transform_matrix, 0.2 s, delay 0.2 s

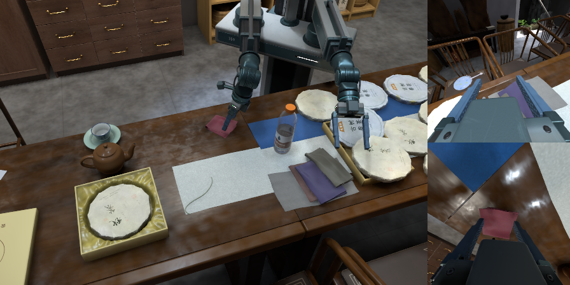R 587 -8 45, -1 -28 -96, 100 -1 -1, 68. L 630 434 170, 82 37 -44, 41 -91 0, 80. Camera 1500 399 982, -61 -32 -73, -46 89 0
right matrix: 0.003 1.000 -0.009 0.587 0.960 -0.005 -0.281 -0.008 -0.281 -0.007 -0.960 0.045; gripper: 0.068
left matrix: 0.396 0.413 0.820 0.630 0.181 -0.911 0.371 0.434 0.900 0.001 -0.436 0.170; gripper: 0.080

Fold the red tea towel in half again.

right matrix: 0.003 1.000 -0.008 0.587 0.959 -0.005 -0.282 -0.009 -0.282 -0.007 -0.959 0.051
left matrix: 0.397 0.413 0.820 0.630 0.181 -0.911 0.371 0.434 0.900 0.001 -0.436 0.174
